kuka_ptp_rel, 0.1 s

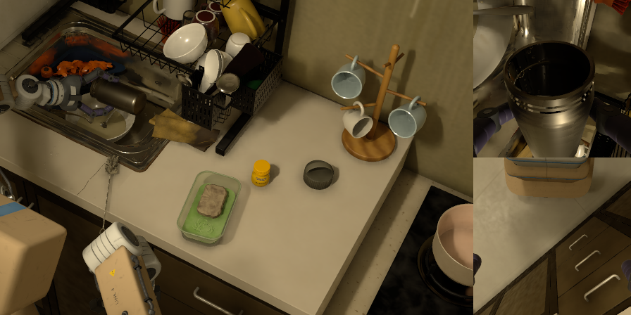R joints 129 -13 -88 89 -84 35 105, 283 28 968, 0 0 -100, 0 100 0, 126, tips 0 -74 146, 0 74 147. L joints 20 112 -84 89 42 4 -49, 353 737 901, 89 21 -40, 30 39 87, 59, tips 0 38 146, 0 -38 146. Torso joints 387. Camera 163 -706 2340, 23 61 -76, 96 -28 7

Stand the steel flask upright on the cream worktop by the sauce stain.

L: PTP_REL {A1 -1.10, A2 0.98, A3 0.73, A4 2.08, A5 0.14, A6 -1.14, A7 -4.72}
L: GRIP(43.9)
